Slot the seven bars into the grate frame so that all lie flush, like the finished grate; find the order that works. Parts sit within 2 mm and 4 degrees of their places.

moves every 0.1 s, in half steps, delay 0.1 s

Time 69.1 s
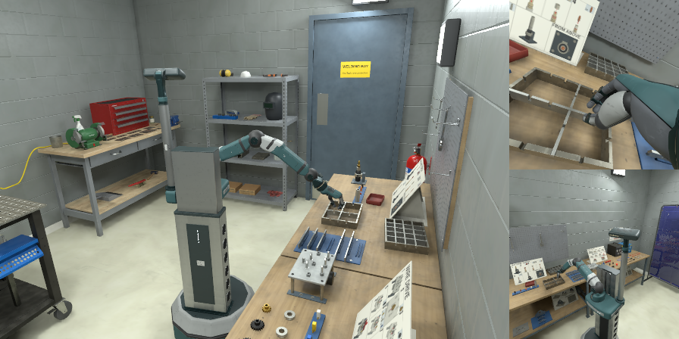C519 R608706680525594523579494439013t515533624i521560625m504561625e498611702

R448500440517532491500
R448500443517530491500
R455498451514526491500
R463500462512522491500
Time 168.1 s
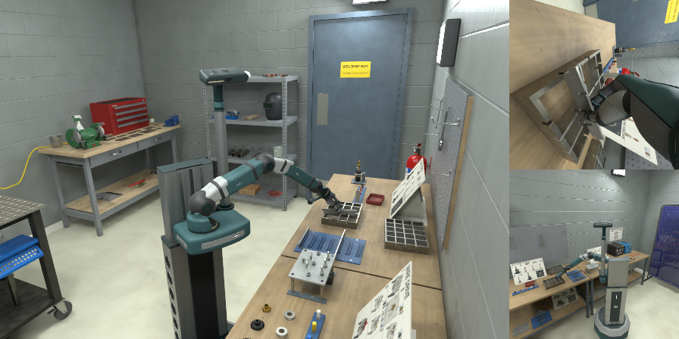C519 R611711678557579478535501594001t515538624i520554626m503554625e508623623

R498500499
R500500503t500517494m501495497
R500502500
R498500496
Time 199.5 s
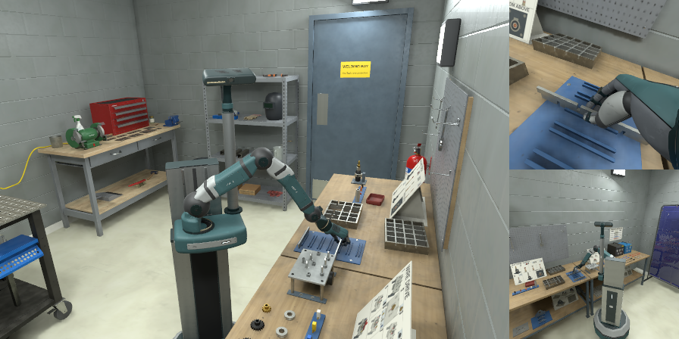C519 R597721610519589541591500459006t515537624i521557625m504558625e504607590

Rt501506498i499497499m500498499
Rt502514495i499493496m500496497
Rt502520492i499490495m500493497
Rt502517493i499489495
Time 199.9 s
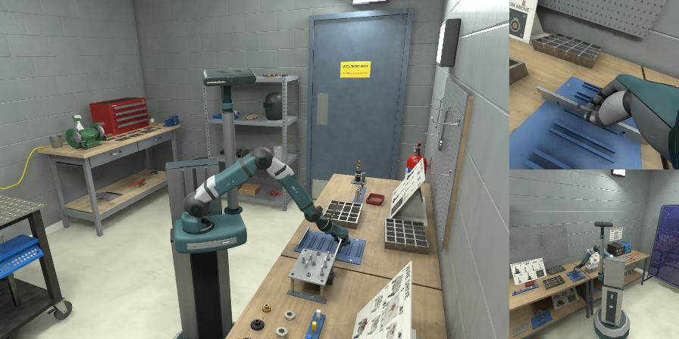C519 R597721610519589541591500459003t515538624i521555625m504558625e504607590

Ri499488495
hold
hold
R497486500
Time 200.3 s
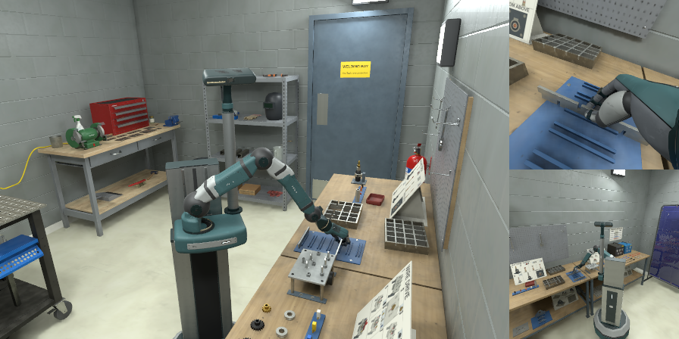C519 R597721610519589541591500459002t515540623i521556625m504557625e504607590

R497470500
R499446502
R499430504499498502500
R506424522499494502500
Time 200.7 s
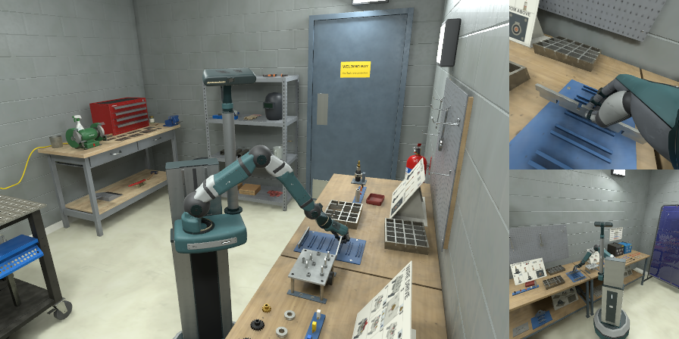C519 R597715610519589542591500459001t515540623i521556625m504556625e502604590

R511434546497490500500
R517458571496484502500
R521482589494480501500
R523494595494480501500
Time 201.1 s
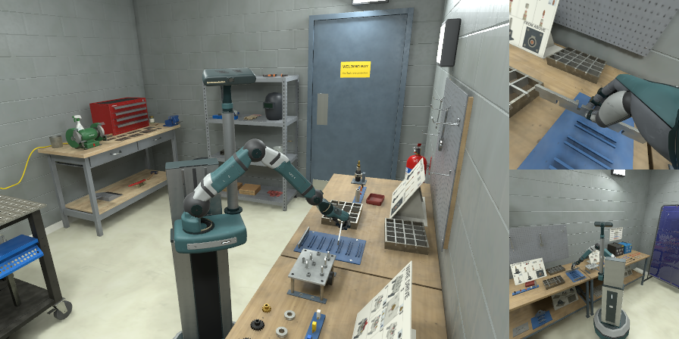C519 R599702619515590541594500465001t515540623i521556625m504556625e497599593

R522498597494480501500
R522496597494480501500
R521496594494482501500
R517498581497484500500
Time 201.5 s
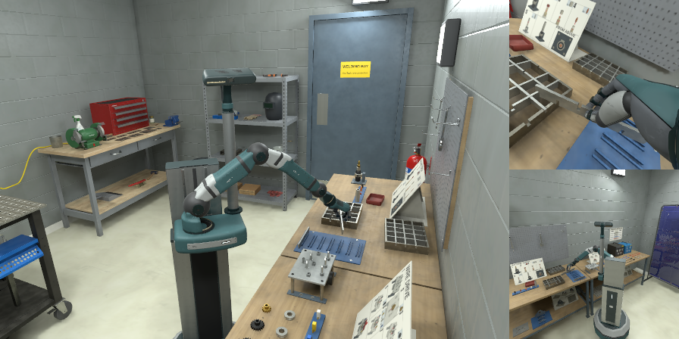C519 R604702639508592538598500480001t515540623i521556625m504556625e501606601

R511498561497488500500
R506496535
Rt501515495i499487495m501495498
R500496500501500498500
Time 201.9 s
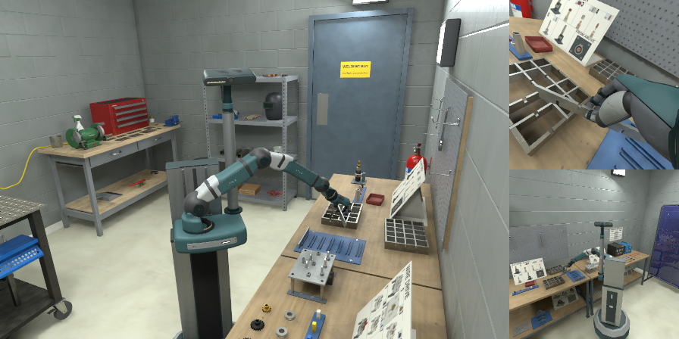C519 R607702653503593536599501489001t515540623i521556625m504556625e503612607

hold
B499500499
B495500497
Rt503516493i499490495 B488500494
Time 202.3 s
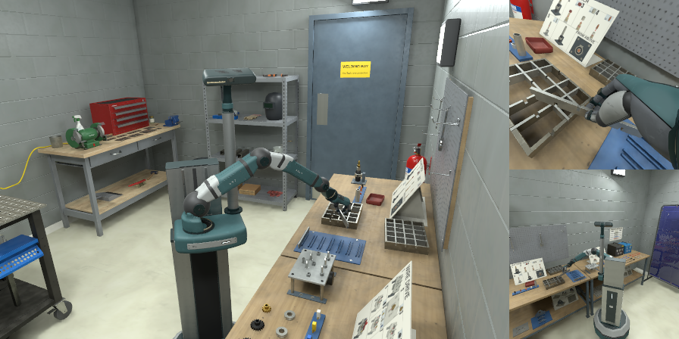C519 R607702653504593537599500489001t514539624i521554625m504557625e503612607

B479500489
B470500485
B461501481
B454501476
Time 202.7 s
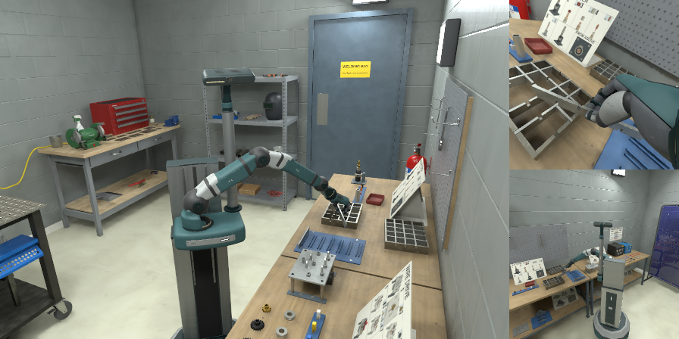C519 R607702656505593537599500486001t514540623i520555624m504557625e502612613

R498498499 B448501474
B442501472
B437502469
B434502466
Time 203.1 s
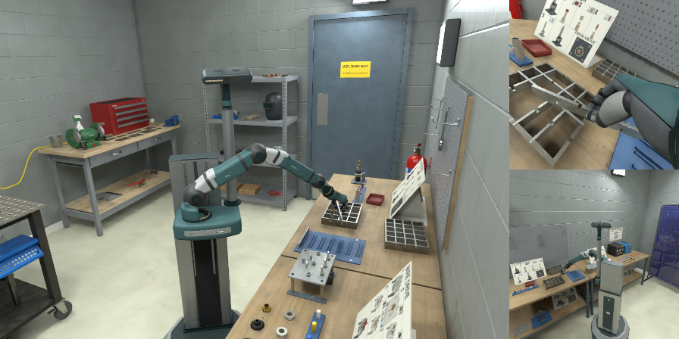C519 R607702664508593536598500478001t514540623i520555624m504557625e499612630

R500496497 B431502466
B430502466
B430502466
B431502466
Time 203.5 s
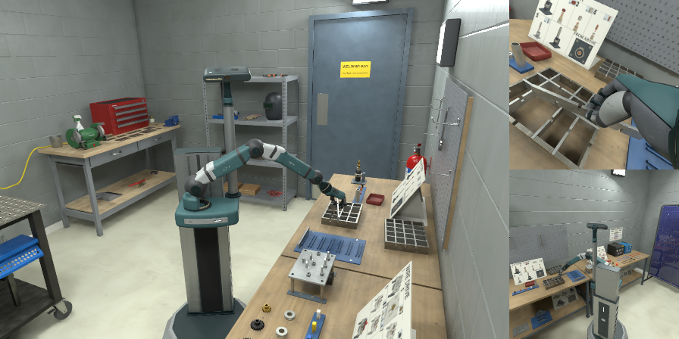C519 R608702674512593535595500468001t514540623i520555624m504557625e497612651

B433502467
B437502469
B442502472
B448502475
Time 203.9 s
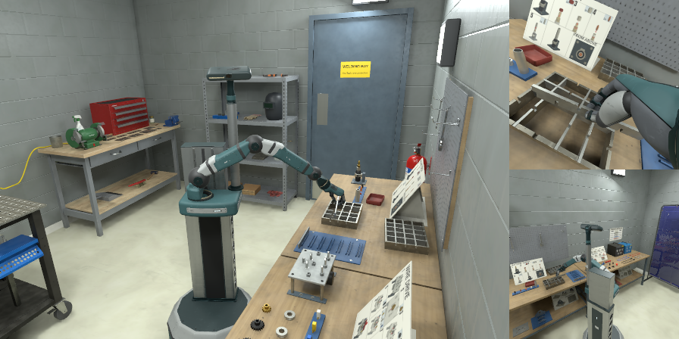C519 R610702685515593534591500459001t514540623i520555624m504557625e497612673

B454501478
B462501482
R499498502 B470501485
Rt504515494m500494497 B478501490
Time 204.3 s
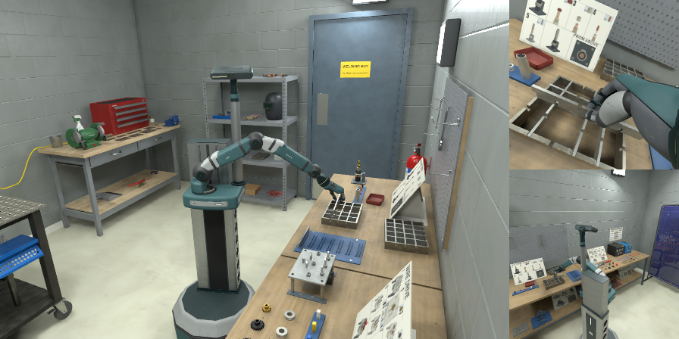C519 R612702692517593532588500453001t514540623i520555624m504557625e499612688

B487501495
hold
hold
hold
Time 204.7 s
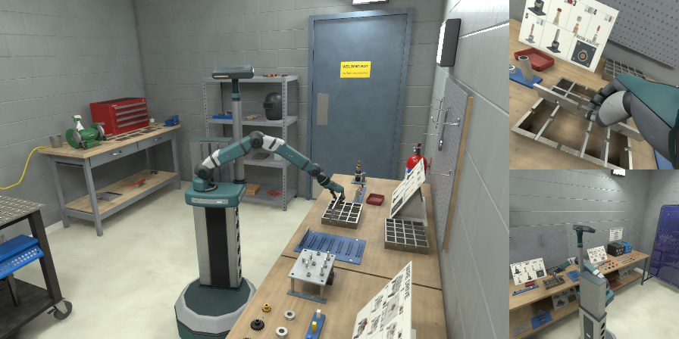C519 R613702695518593532587500451001t515539623i520555624m504556625e499612693

hold
hold
hold
R491510506499498494500 B500500500
